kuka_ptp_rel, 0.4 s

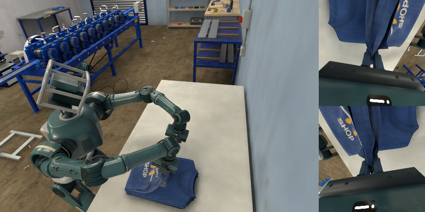R joints 111 15 -113 63 -54 95 136, 516 -95 999, -25 1 -97, 97 -4 -25, 11. L joints 102 15 -98 59 -68 103 -48, 529 102 995, -25 1 -97, -97 4 25, 8. Torso joints 345. Base. Camera 717 -660 1817, -25 77 -58, 96 26 -7

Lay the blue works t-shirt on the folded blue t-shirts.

R: PTP_REL {A1 -4.89, A2 -3.34, A3 -1.06, A4 -8.10, A5 -1.31, A6 -0.41, A7 -4.19}
R: GRIP(6.5)
L: PTP_REL {A1 -3.82, A2 -4.08, A3 -1.27, A4 -8.87, A5 -2.06, A6 -1.30, A7 -5.12}
L: GRIP(5.0)
